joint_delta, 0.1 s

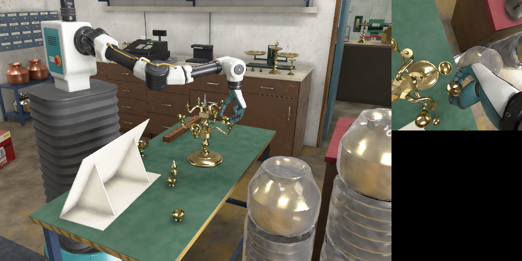R joints 21 67 63 63 -94 15, 340 -665 259, -41 39 -83, 66 -50 -56, 38, tips 15 19 124, 24 72 125, 6 73 125, -11 42 56, -22 42 51. Torso joints 396. Base. Camera -760 -1500 740, 68 63 -37, 68 -74 -1

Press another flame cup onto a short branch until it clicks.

R553492493550489379485t501520496i499490498m500490497r500500500l501499501 B500500500
